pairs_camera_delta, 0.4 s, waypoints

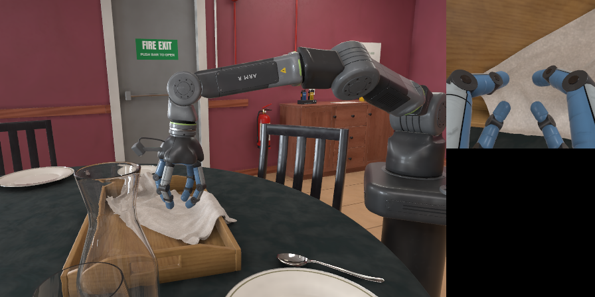R -105 116 718, -10 98 17, 40 -12 91, 44, tips 0 -30 147, 30 0 146, 0 30 147, -30 0 147. Camera 347, -2 -98 -21

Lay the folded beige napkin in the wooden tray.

position x=+32 y=+17 z=-28 rotation rx=+1.7 ry=+1.2 rz=-6.6 grip=-1 thumb thumb_x=+0 thumb_y=+0 thumb_z=+0 index index_x=+0 index_y=+0 index_z=+0 middle middle_x=+0 middle_y=+0 middle_z=+0 ring ring_x=+0 ring_y=+0 ring_z=+0
